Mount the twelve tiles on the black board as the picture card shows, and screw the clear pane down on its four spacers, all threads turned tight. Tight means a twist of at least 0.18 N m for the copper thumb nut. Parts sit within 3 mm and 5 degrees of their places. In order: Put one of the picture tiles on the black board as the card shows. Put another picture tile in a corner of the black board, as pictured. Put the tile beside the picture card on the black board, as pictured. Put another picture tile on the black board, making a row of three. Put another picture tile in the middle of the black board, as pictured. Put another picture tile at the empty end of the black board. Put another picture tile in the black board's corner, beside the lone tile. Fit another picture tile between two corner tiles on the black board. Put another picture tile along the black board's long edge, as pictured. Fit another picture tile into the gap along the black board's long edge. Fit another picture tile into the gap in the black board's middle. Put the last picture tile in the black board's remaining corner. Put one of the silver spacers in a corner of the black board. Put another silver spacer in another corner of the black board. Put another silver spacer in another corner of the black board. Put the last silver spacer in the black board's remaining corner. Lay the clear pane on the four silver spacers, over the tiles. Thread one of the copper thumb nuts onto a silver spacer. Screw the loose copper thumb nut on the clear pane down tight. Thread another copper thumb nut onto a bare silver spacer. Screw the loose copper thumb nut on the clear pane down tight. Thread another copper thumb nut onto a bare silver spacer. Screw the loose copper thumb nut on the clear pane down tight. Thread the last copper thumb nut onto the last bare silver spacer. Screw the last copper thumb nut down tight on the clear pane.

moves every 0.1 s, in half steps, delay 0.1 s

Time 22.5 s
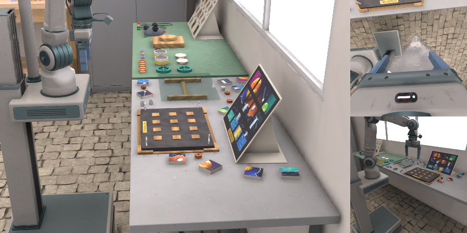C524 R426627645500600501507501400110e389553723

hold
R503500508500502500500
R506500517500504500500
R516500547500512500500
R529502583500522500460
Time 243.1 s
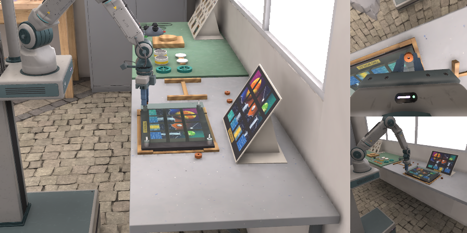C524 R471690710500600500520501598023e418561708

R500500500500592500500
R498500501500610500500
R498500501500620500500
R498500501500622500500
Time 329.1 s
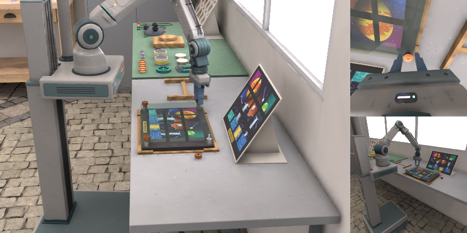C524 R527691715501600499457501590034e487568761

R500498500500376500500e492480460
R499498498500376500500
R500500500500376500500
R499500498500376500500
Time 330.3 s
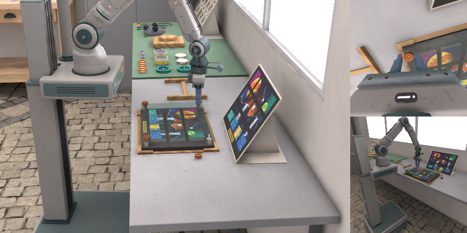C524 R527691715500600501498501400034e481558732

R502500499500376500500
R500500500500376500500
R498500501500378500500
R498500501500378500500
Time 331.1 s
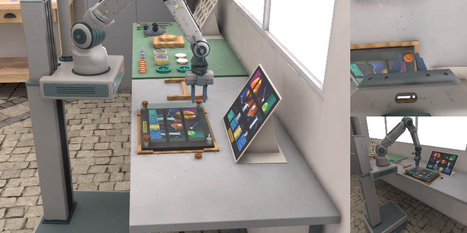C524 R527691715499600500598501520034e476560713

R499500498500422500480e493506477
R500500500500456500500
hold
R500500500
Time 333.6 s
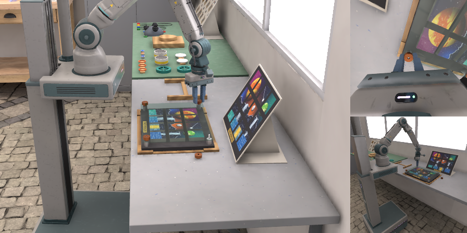C524 R527691715501600500407501462023e483560742

R498500501500616500500
R498500501500616500500
R498500501500616500500
R498500501500616500500
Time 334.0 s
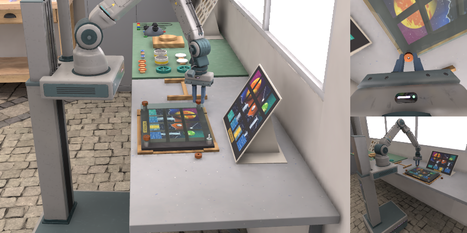C524 R527691715501600500410501544023e485564752

R499500503500618500500
R501500502501618502500
R500500500500614500500
R500500500500598500500
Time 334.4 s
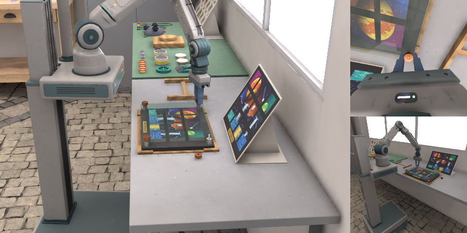C524 R527691715500600499473501596023e487569762

R500500500500582500500
R500500500500566500500
R500500500500552500500
R500500500500530500500
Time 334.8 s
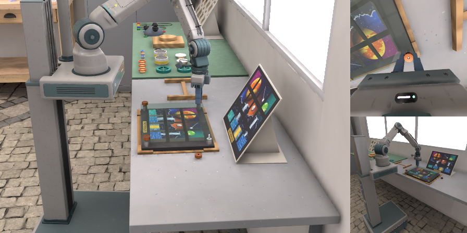C524 R527691715500600499528501596023e488573767

hold
hold
R500500500500510500500
R500500500500518500500
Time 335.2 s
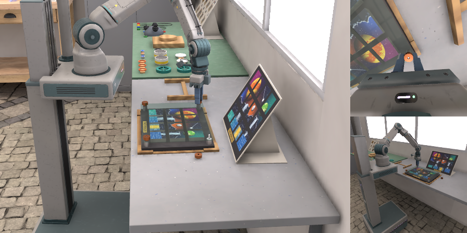C524 R527691715500600499536501593023e489573768

R500500500500524500500
R500500500500522500500
R500500500500516500500
hold
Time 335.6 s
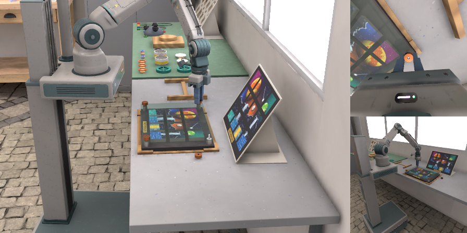C524 R527691715500600499549501587023e489574769

hold
R500500500500502500515
hold
hold
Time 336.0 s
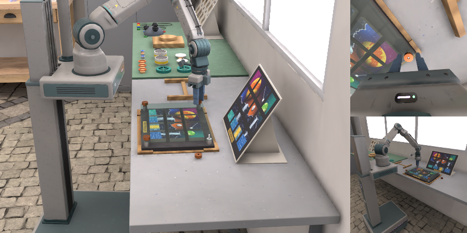C524 R527691715500600499550501587038e489574770

hold
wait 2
R500486500
R500470500e489488510
R500454496500496500500
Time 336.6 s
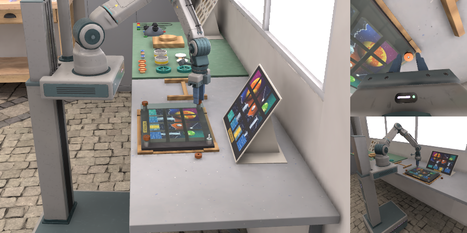C524 R527689715500600499551501586038e488574770

R498448483500486500500
R496458451500462500500
R495476416500438500504
R497492388500418500500
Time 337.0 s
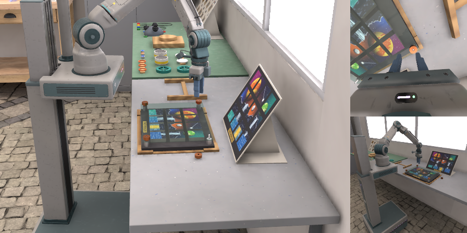C524 R526680708500600499534501594038e486569768

R498496377500406500500
R498498372500402500500
R496498373500402500500
R496502373500402500500
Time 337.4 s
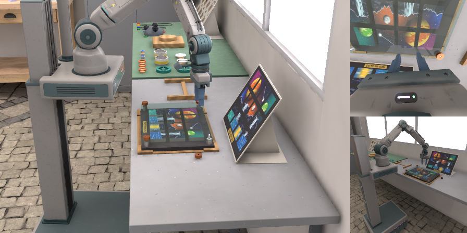C524 R526679683500600499469501595042e489567746

R494502374500402500500
R493500372500402500500e494524392
R493498372499402498500e489528394
R493500372499402498500
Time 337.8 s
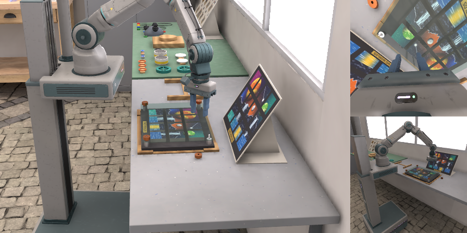C524 R525680656500600500414500552042e488571722

R493500372500402500500
R494504374500402500500
R495510380500404500500
R496530404499416498500
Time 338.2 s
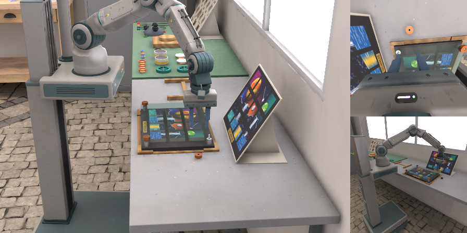C524 R524680630500600500401500484042e484579700

R496550433499432498500
R499558467500458500500
R500550487500480500500
R499532498
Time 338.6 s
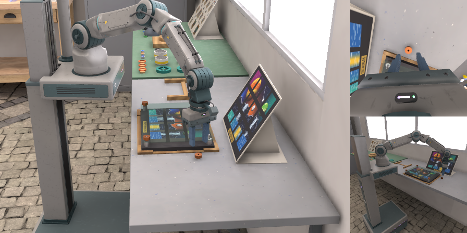C524 R523690618500600501416500445042e481591685

R498516501
R501506502
hold
hold
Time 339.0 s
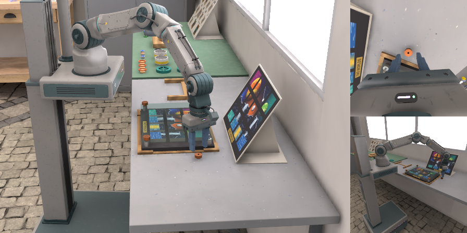C524 R523693618500600501417501444042e481594684

hold
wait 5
R501508502
R499518503
R499528503
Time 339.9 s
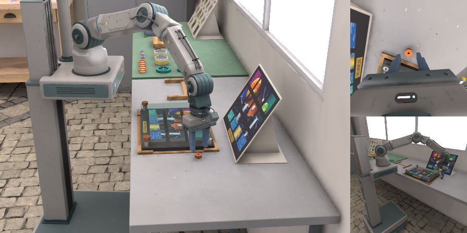C524 R523694618500600501417501444042e481594684

R499530503
R499530503
R499524503
R498514501
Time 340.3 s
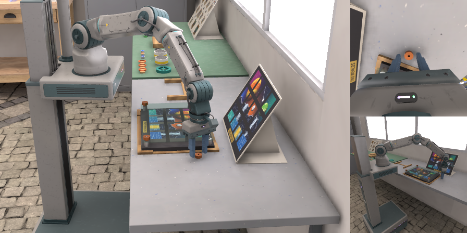C524 R523700618500600501417501444042e482598683

R500506500
hold
hold
R500500500500500500476
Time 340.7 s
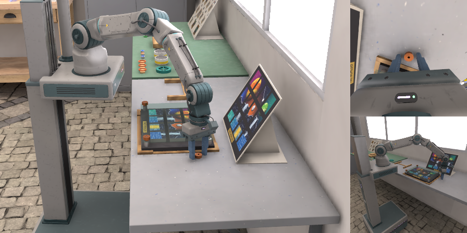C524 R523702618500600501417501444042e482599683

hold
hold
hold
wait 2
R501480502500500500490
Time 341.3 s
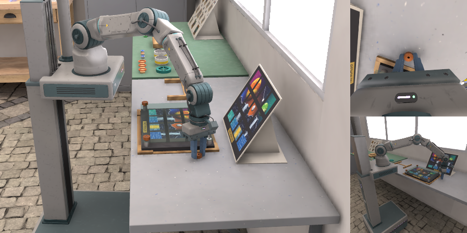C524 R523702618500600501417501444025e482599683

R501458502500498500500
R503430501500494500500
R502416504500486500500
R506416508500460500500
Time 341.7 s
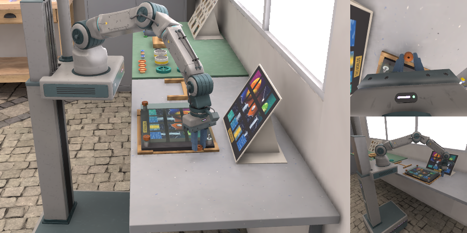C524 R523692619500600500419501442025e481594684

R510430515500432500500
R511458517500410500500e490470507
R511484517500398500500
R511500519500394500500
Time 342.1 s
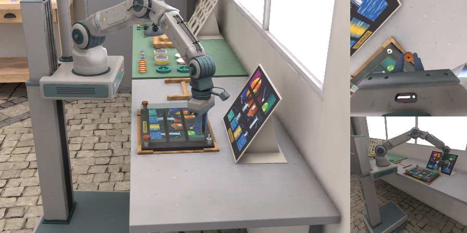C524 R525680622500600501458501409025e478584687

R511500519500394500500
R512498521500394500500
R512500521500392500500
R512500521500392500500
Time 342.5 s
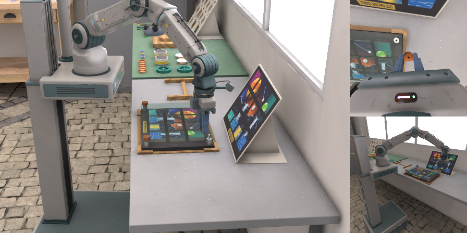C524 R527680625500600501533501406025e476582685

R511500522500394500500
R511498522500394500500
R512500521500394500500
R512500521500392500500
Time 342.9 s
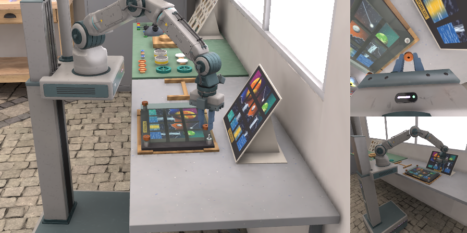C524 R529680630499600500589501455025e473580683

R512502521500392500500
R511500519500394500500
R511502517500398500500
R509510514502410499500
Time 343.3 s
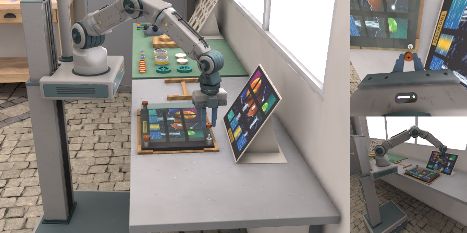C524 R532680634499600499595501530025e470580681

R505518511502426499500
R503524505500454500500
R500524504499478498500
R499520503
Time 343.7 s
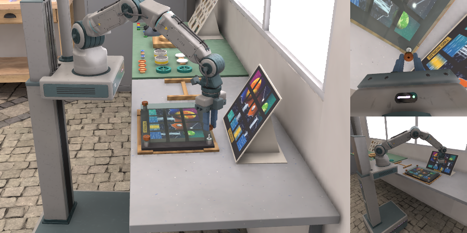C524 R533684635499600499573501569025e469582678

R498510501500498500500
hold
R500500500
R500500500
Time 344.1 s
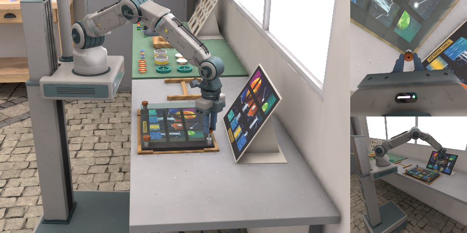C524 R533686636500600499571501570025e469583678

hold
hold
R502506499
R502512499
R502516499
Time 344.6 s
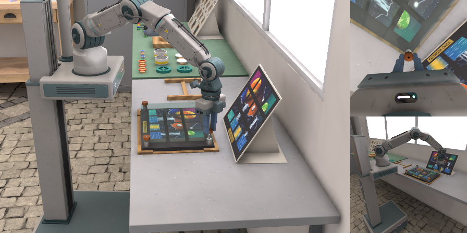C524 R533687636500600499571501570025e469584677

R500516500
R500514500
R500512500
R500508500
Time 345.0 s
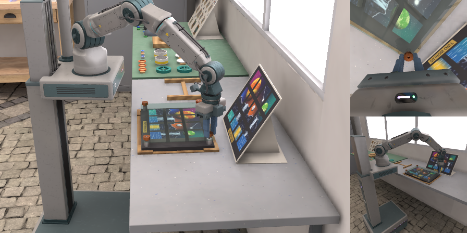C524 R534690635500600499571501570025e470586677

Re496504493
hold
hold
hold
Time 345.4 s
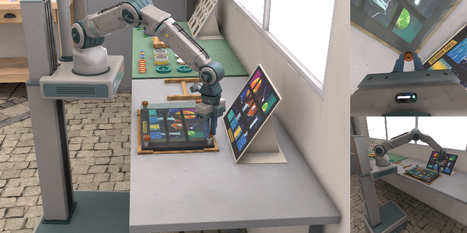C524 R534690635500600499571501570025e469586676

R500504500500528500500
R498504501500560500500
R498504501500590500500
R498504501500608500500
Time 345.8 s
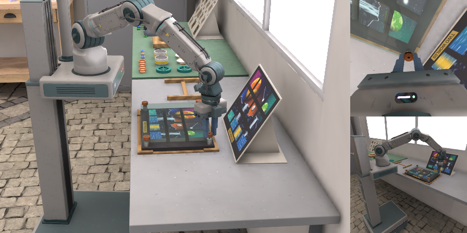C524 R533690635500600499588501548025e470586677

R498504501500618500500
R496504502500620500500
R496504502500620500500
R497504504500620500500
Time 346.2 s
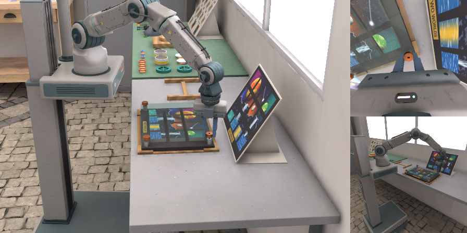C524 R533690635500600500595500468025e474584682

R497504504500620500500
R497506504500620500500
R498504505502620499500
R498504505502620499500
